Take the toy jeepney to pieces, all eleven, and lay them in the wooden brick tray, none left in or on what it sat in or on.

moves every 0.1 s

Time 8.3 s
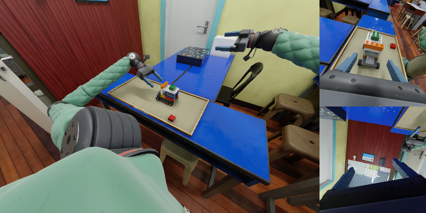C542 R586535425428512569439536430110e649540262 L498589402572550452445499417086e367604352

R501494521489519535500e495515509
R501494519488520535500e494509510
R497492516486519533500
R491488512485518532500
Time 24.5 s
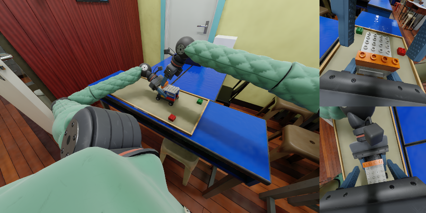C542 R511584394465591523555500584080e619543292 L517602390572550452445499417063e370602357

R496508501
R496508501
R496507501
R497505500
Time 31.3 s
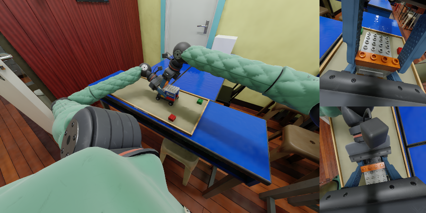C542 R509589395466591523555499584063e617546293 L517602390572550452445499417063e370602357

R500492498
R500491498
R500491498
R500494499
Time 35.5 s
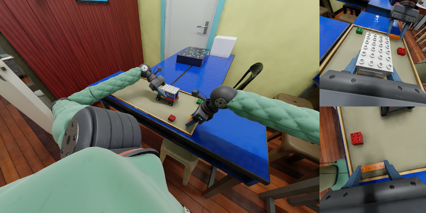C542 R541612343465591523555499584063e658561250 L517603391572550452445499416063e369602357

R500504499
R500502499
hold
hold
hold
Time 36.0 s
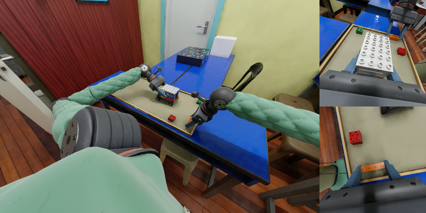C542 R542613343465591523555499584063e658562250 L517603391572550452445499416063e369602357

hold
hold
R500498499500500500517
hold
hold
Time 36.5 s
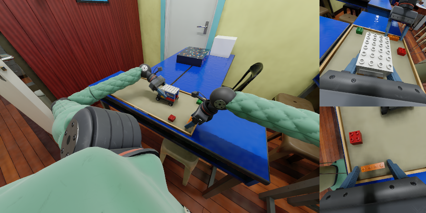C542 R541613343465591523555500584080e658562250 L517603391572550452445499416063e369602357

R499499499
hold
hold
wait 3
R500496499
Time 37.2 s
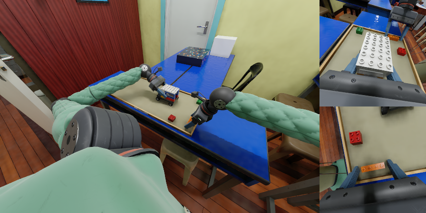C542 R541613343465591523555500584080e658562250 L517603391572550452445499416063e369602357

R500492498
R500487499
R500482500e498488504
R498479504499500499500
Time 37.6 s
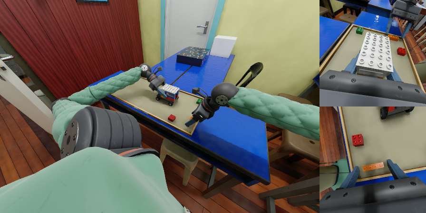C542 R541607343465591523555499584080e658558251 L517602391572550452445499416063e369602357

R495477510498500497500
R492476518497500495500
R490476525496500494500
R488477528495500493500
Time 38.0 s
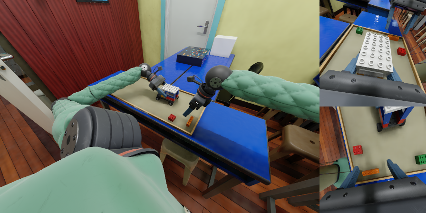C542 R539599350471594519555500584080e652548260 L517602391572550452445499416063e370602357

R487477530495500492500
R487476531495500492500
R488476530495500492500e465473536
R488477530496500492500e463472534
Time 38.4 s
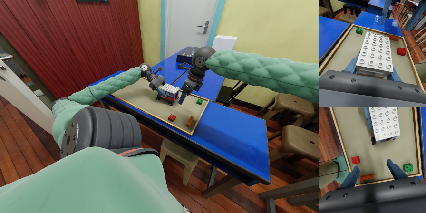C542 R533589365483598511555501584080e639538274 L517603390572550452445499416063e370603357

R487479530496500492500
R485486528496500493500
R484489528496500494500
R483494526497500494500
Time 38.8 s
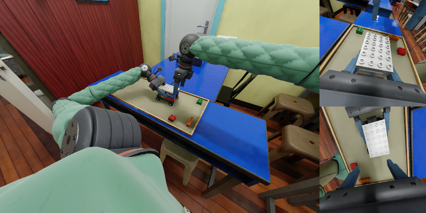C542 R528584375491599505555501584080e624529286 L517603390572550452445499416063e370602357

R481498526498500495500
R481500524498500495500e462496525
R484501522498500496500e465498522
R487502517499500497500e471501518
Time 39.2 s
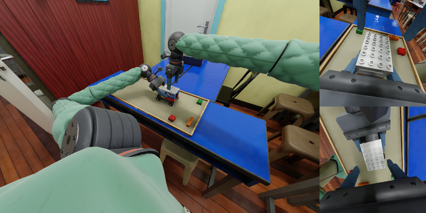C542 R520585387498600501554500584080e610527295 L517603390572550452445499416063e370602357

R491505511499500498500
R495506505
R498507501500500499500
R500508499
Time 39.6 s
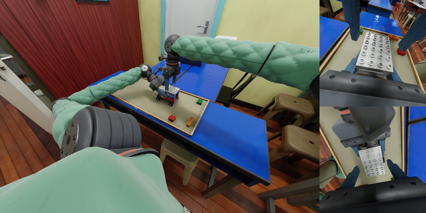C542 R518588389500600499554500584080e605528298 L517603390572550452445499416063e370602357

R500508499
R500508499
R499507499
R499505499
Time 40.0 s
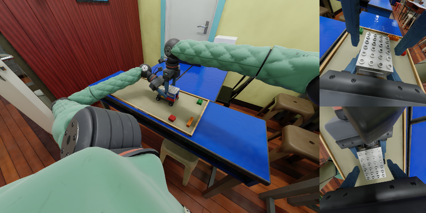C542 R518592390500600500554500584080e605530298 L517603390572550452445499416063e370602357

R500503499
hold
hold
hold
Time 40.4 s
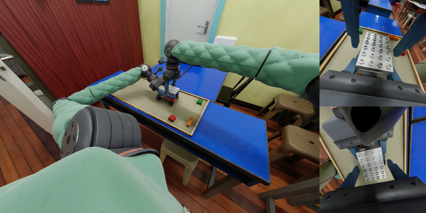C542 R518593390500600500554500584080e605531299 L517603390572550452445499416063e370602357

hold
hold
hold
hold
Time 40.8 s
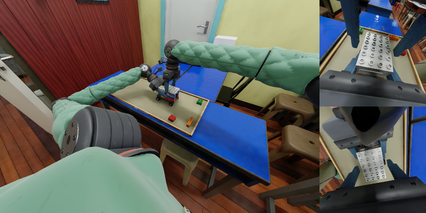C542 R518593390500600500554500584080e605531299 L517603390572550452445499416063e370602357

hold
hold
hold
hold
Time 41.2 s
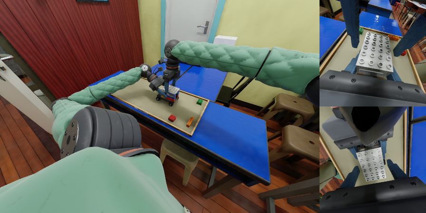C542 R518593390500600500554500584080e605531299 L517603390572550452445499417063e370602357

hold
hold
hold
hold
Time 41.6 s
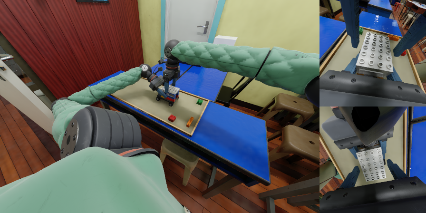C542 R518593390500600500554500584080e605531299 L517603390572550452445499417063e370602357

hold
R499498498500500500460
R499498498500500500460
R500499499501500500460
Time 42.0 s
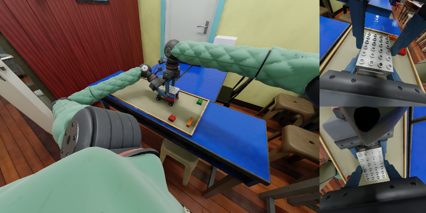C542 R518593390500600500554500584063e605531299 L517603390572550452445499417063e370602357

R500499499501500500490
R500499499500500500490
R500499499500500500490
hold
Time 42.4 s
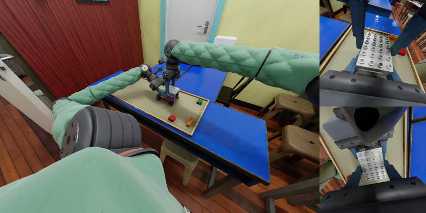C542 R518593390500600500554500584063e605531299 L517603390572550452445499417063e370602357

hold
hold
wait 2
R500498499
R500497499
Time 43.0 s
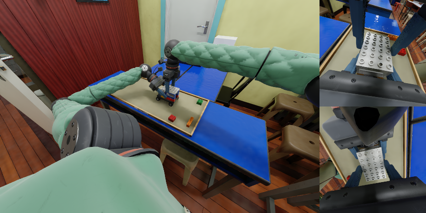C542 R518593390500600500554500584063e605531299 L517603390572550452445499417063e370602357

R500496498
R500495498
R500493499
R499492499
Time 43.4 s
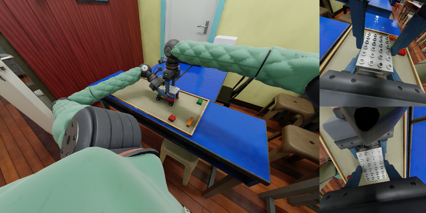C542 R518592389501600499554500584063e605531298 L517603390572550452445499417063e370602357

R500491499
R500490498
R500490498
R500489499
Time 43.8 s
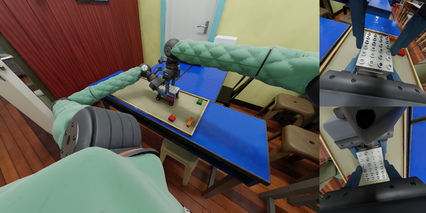C542 R518592389501600499554500584063e605531298 L517602390572549452445499417063e370602357

R500488499
R500488499e495496502
R500488499
hold
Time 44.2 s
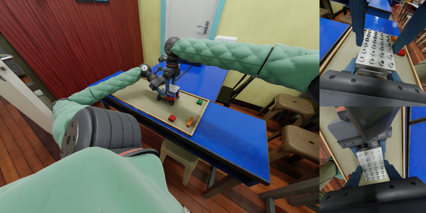C542 R518590390500600500554500584063e605529298 L517602390573549452445499417063e370602356

R500493498
hold
R500495499500500499500
hold
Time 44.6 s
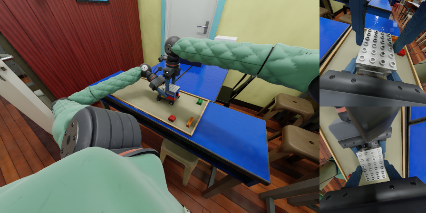C542 R518589390499600500554500584063e605529298 L517602390572550452445499417063e370602357

hold
hold
R501495498501500501500
R502495498502500503500
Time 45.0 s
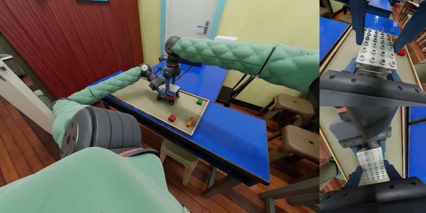C542 R518589390498600501555500584063e606529298 L517602390572550452445499417063e370602357

R502495497503500503500
R502495497503500503500
R501496497503500503500
R501497498503500504500
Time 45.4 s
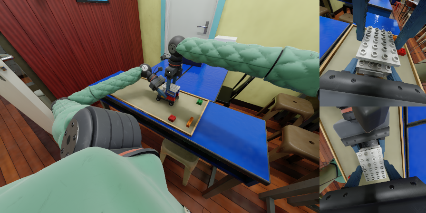C542 R518588389493600505555500584063e610531296 L517603390572551452445499417063e370602357

R502498498503500504500
R502498497503500505500
R501498497503500505500
R501498497503500505500
